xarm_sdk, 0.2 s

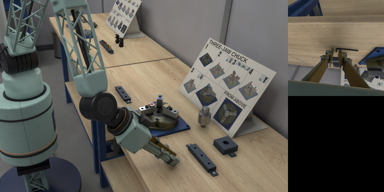R 462 -679 28, 70 -11 -71, 15 99 0, 22. Base. Camera 54 -1352 717, 35 79 -50, 92 -39 3
arm.set_servo_cartesian([461.9, -679.2, 28.0, -179.8, 45.2, 171.8])
arm.set_gripper_position(106)
base.move(0.0, 0.0, 0.0)

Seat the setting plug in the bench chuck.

arm.set_servo_cartesian([463.5, -677.9, 31.0, -180.2, 44.8, 171.4])
